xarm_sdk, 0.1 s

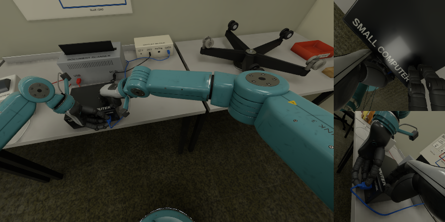R 538 213 80, 11 22 -97, 41 88 25, 23, tips 18 52 115, 21 89 125, 4 91 127. L 498 233 57, 23 -85 -47, 23 -42 88, 5, tips 19 -53 120, 26 -74 126, 3 -72 125. Base. Head 0 52. Camera 189 0 493, 62 0 -79, 0 -100 0
right.set_servo_cartesian([538.2, 213.4, 79.5, 165.8, 0.1, 154.9])
right.set_gripper_position(203)
right.move_thumb(18.0, 51.8, 115.4)
right.move_index(21.0, 88.6, 125.4)
right.move_middle(3.7, 90.8, 126.6)
left.set_servo_cartesian([497.6, 233.1, 57.4, 117.9, 5.6, 18.0])
left.set_gripper_position(45)
left.move_thumb(18.7, -52.8, 119.6)
left.move_index(25.8, -73.9, 126.4)
left.move_middle(2.8, -71.8, 124.8)
base.move(0.0, 0.0, 0.0)
head.move(0.0, 52.0)

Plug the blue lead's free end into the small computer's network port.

right.set_servo_cartesian([538.2, 211.9, 70.5, 167.0, -0.1, 154.9])
right.set_gripper_position(273)
right.move_thumb(17.0, 46.8, 121.4)
right.move_index(20.9, 88.5, 125.4)
right.move_middle(3.8, 92.2, 127.7)
left.set_servo_cartesian([505.7, 235.0, 57.5, 117.7, 4.7, 18.3])
left.set_gripper_position(0)
left.move_thumb(33.7, -65.8, 112.6)
left.move_index(24.4, -64.5, 124.5)
left.move_middle(4.0, -60.7, 120.9)
base.move(0.1, -0.1, 0.0)
